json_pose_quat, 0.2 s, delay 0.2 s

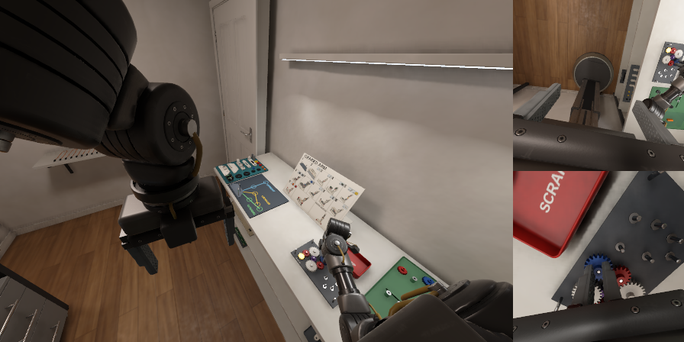R 394 -484 33, 0 0 -100, -82 58 0, 13. L 316 -1 537, 0 0 -100, 0 -100 0, 110. Base. Head -23 34. Camera 132 -35 799, 76 -32 -57, -39 -92 0
{"right": {"position": [0.394, -0.484, 0.033], "rotation": [0.001, 0.459, -0.888, 0.000], "gripper": 0.013}, "left": {"position": [0.316, -0.001, 0.537], "rotation": [0.000, 1.000, 0.001, 0.000], "gripper": 0.110}, "base": [0.000, 0.000, 0.000], "head": [-0.399, 0.601]}

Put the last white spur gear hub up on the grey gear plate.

{"right": {"position": [0.394, -0.484, 0.035], "gripper": 0.028}}
